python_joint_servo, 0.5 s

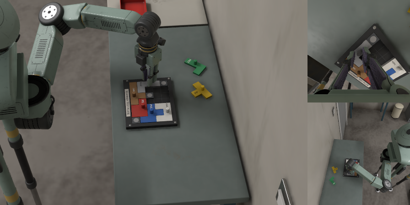R joints -79 105 72 111 69 101 -77, 628 150 946, 0 0 -100, 65 -76 0, 21. Torso joints 590. Base. Camera 426 -1115 2262, 11 65 -75, 98 -17 0
arm.servo_j([-1.376, 1.830, 1.254, 1.936, 1.211, 1.762, -1.338])
arm.gripper.move(0.021)
torso.move(0.590)
base.move(0.000, 0.000, 0.000)

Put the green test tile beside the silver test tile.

arm.servo_j([-1.236, 1.868, 1.307, 1.649, 1.245, 1.798, -1.223])
arm.gripper.move(0.032)
